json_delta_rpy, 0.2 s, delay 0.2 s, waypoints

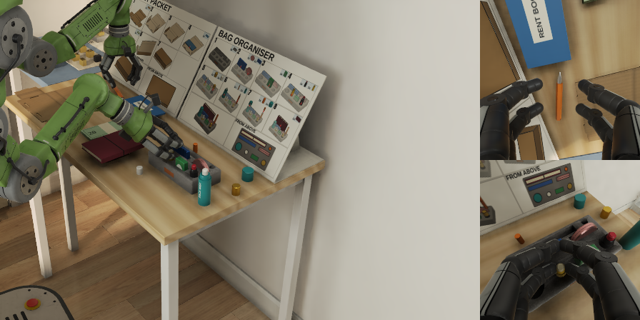R 504 -93 76, 71 -29 -64, -38 -93 0, 0, tips 18 -6 145, 18 6 145, -18 12 147, -18 -11 147. L 558 342 70, 0 -1 -100, -99 15 0, 45, tips 18 30 146, 18 -30 146, -18 -31 147, -18 30 147. Base. Camera -134 -1261 878, 50 69 -53, 83 -56 6

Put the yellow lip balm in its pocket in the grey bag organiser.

{"right": {"position": {"x": -0.3, "y": 0.0, "z": -1.4}, "rotation": {"roll": 0.0, "pitch": 0.0, "yaw": 0.1}, "grip": 0.19, "thumb": {"thumb_x": 0.0, "thumb_y": -13.0, "thumb_z": 1.0}, "index": {"index_x": 0.0, "index_y": 14.3, "index_z": 1.5}, "middle": {"middle_x": 0.0, "middle_y": 9.4, "middle_z": -0.8}, "ring": {"ring_x": 0.0, "ring_y": -10.1, "ring_z": -0.8}}, "left": {"position": {"x": 0.1, "y": 0.7, "z": 0.4}, "thumb": {"thumb_x": 0.0, "thumb_y": 0.2, "thumb_z": 0.0}, "index": {"index_x": 0.0, "index_y": -0.2, "index_z": 0.0}, "middle": {"middle_x": 0.0, "middle_y": -0.1, "middle_z": -0.1}, "ring": {"ring_x": 0.0, "ring_y": 0.7, "ring_z": -0.2}}, "base": {"forward": 0.1, "left": -0.1, "turn_left": 0.0}}
